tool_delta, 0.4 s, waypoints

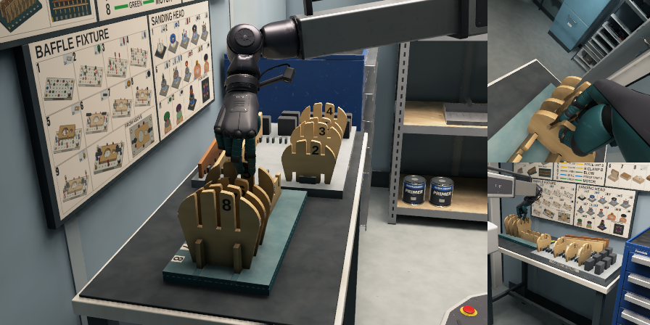R -4 355 899, 2 100 5, -16 5 -99, 4, tips 12 37 122, 23 57 121, 1 54 122, -8 28 64, -17 31 57. Base. Camera 518, -1 36 93, 100 4 0

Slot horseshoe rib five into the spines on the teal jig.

R499500504500500500496t497520491i499493498m504487492r500500498l500500501 B500500500
